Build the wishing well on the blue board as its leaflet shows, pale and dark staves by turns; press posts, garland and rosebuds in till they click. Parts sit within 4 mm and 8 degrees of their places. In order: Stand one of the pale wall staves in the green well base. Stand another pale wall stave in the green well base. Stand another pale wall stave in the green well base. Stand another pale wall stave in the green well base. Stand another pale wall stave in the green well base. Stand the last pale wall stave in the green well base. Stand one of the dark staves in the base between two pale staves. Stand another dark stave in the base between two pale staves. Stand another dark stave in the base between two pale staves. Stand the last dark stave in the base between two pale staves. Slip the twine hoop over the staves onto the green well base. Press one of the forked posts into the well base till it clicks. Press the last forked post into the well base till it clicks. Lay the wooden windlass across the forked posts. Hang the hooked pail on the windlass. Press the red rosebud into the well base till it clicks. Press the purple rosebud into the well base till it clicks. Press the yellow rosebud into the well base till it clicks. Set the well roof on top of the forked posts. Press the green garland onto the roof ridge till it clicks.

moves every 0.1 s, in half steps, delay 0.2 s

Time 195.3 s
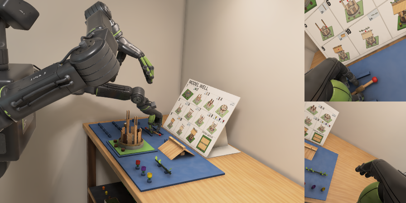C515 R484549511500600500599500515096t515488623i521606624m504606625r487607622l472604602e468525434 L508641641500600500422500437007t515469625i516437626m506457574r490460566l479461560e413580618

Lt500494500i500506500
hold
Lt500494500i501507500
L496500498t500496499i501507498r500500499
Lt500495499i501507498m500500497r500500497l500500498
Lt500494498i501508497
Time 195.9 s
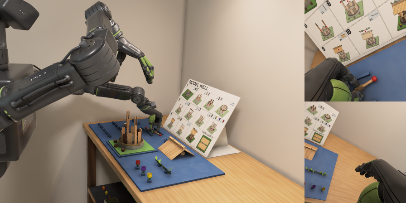C515 R484549511500600500599500515096t515488623i521606624m504606625r487607622l472604602e468525434 L508640641500600500422500437000t515464625i515441627m506457574r490460566l479461560e413580618

Li501507498m500500497r500500497l501500497
Lm500500497
Lm500500497r500499498l500499498
hold
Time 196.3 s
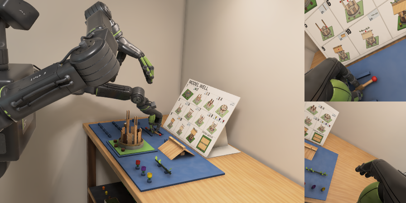C515 R484549511500600500599500515096t515488623i521606624m504606625r487607622l472604602e468525434 L508641641500600500422500437000t515463624i516442626m506456571r490460563l479461557e413580618

hold
L498496497
L498494497
L499488498
L499482498
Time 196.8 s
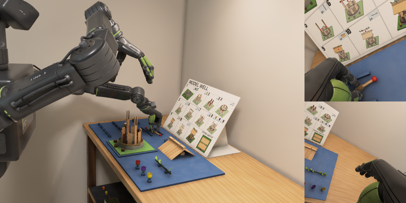C515 R484549511500600500599500515096t515488623i521606624m504606625r487607622l472604602e468525434 L508640641499600500422500437000t515463624i516442626m506456569r490459561l478460555e413580618

L498480497
L498480497
L499482498
L499486498
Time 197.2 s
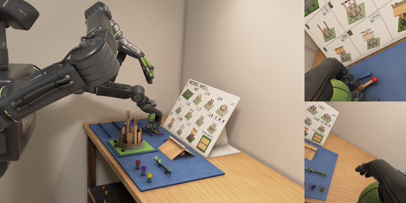C515 R484549511500600500599500515096t515488623i521606624m504606625r487607622l472604602e468525434 L508638641499600500422500437000t515463624i516442626m506456569r490459561l478460555e413579619

hold
hold
hold
L497490499
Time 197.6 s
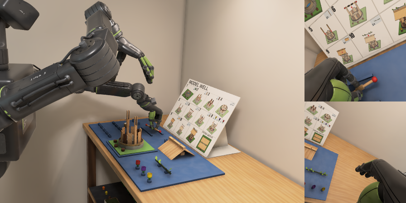C515 R484549511500600500599500515096t515488623i521606624m504606625r487607622l472604602e468525434 L508636641499600500422500437000t515463624i516442626m506456569r490459561l478460555e413578619

L498482497
L498474497
L499466498
L498454497
L495446496
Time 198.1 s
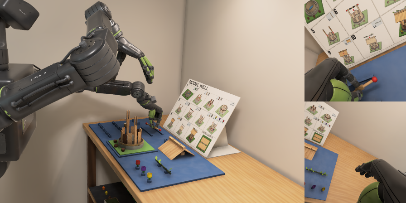C515 R484549511500600500599500515096t515488623i521606624m504606625r487607622l472604602e468525434 L508633641499600500422500437000t515463624i516442626m506456569r490459561l478460555e412577619

L492438495
L491430494
L488428493
L488428493
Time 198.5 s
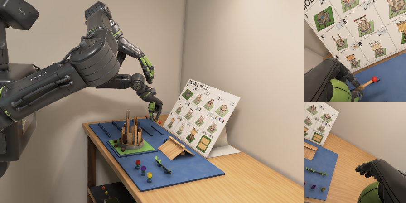C515 R484549511500600500599500515096t515488623i521606624m504606625r487607622l472604602e468525434 L507622641500600500422500437000t515463624i516442626m506456569r490459561l478460555e411574620

L490426492e495472503
L488428489500502500500
L483434480
L479442468500504500500t502495499r500500499
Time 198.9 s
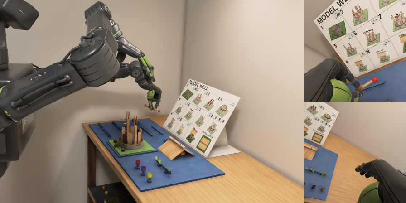C515 R484549511500600500599500515096t515488623i521606624m504606625r487607622l472604602e468524434 L505607640500600500422500437000t515463624i516442626m506456569r490459561l478460555e410568622

L475460454500506500500
L472476442500506500500
L470488436501508502500
L470496436501508502500
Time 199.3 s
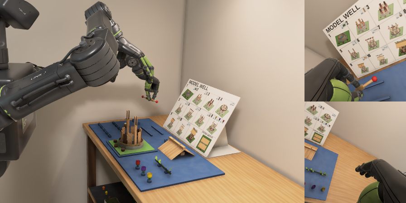C515 R484549511500600500599500515096t515488623i521606624m504606625r487607622l472604602e468524434 L501595633500600500420500440000t516463625i516443626m506456569r490459561l478460555e406565623

L471498433500508500500
L472498435498508501500
L472500435499508503500
L472498435501508502500
